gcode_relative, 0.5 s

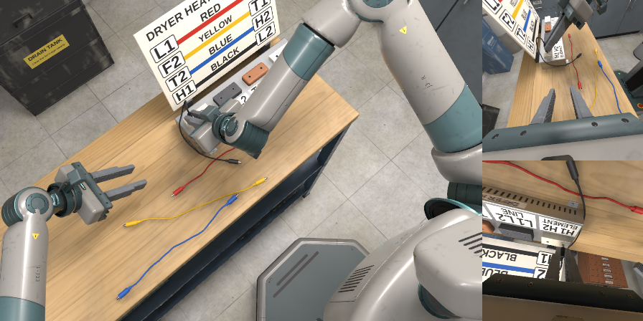R 657 18 98, 70 5 -71, -7 100 0, 11. L 629 223 106, -3 -71 -71, -100 4 0, 38. Base. Camera 248 229 1008, 25 -23 -94, -68 -73 0

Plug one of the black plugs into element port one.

T1 G91 G1 X-0.5 Y0.1 Z-5.9 A0.0 B0.0 C0.0 S0.0
